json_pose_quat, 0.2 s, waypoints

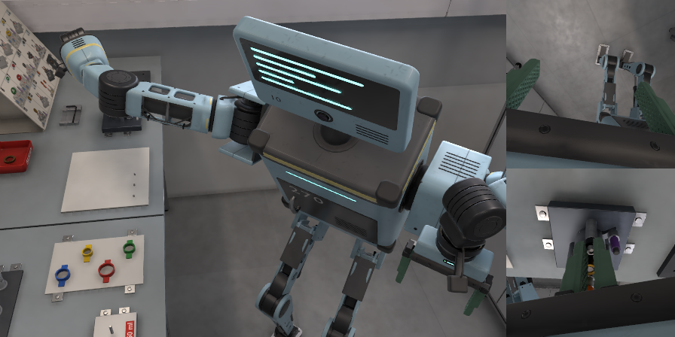R 55 -804 87, -14 15 -98, -54 -84 -5, 9. L 319 292 244, 0 0 -100, 0 -100 0, 110. Base. Camera 909 260 951, -65 -38 -66, -53 85 3
{"right": {"position": [0.055, -0.804, 0.087], "rotation": [0.054, -0.955, 0.276, 0.090], "gripper": 0.009}, "left": {"position": [0.319, 0.292, 0.244], "rotation": [0.000, 1.000, 0.000, 0.000], "gripper": 0.110}, "base": [0.000, 0.000, 0.000]}

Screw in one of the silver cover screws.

{"right": {"position": [0.054, -0.805, 0.086], "rotation": [0.033, -0.853, 0.511, 0.101], "gripper": 0.000}}
